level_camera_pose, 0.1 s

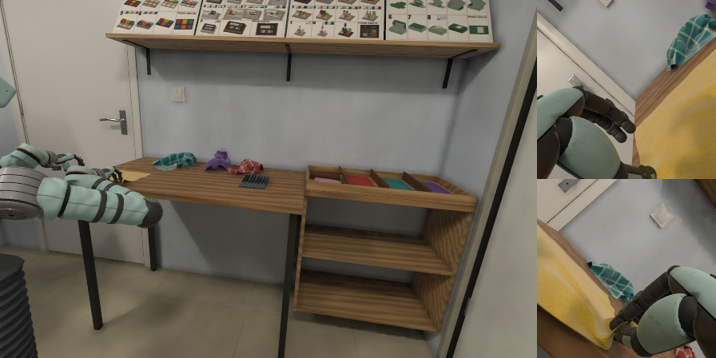R -608 341 1046, 10 75 65, 11 -66 75, 0, tips 8 37 102, 16 41 105, 3 46 105. L -797 312 1093, 9 83 55, -13 55 -82, 36, tips 12 -15 104, 18 -64 105, 3 -64 105. Base. Camera 1158, 2 27 96, 100 -6 0
R348585512510575565511434575000t500500500i500500500m500500500 L301578523509583555487555418036t500500500i500500500m500500500 B500500500

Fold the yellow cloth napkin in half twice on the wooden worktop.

Rt507514494i501489495m500494497 L298580516510579561488561422042t500503500i500498500m500498500
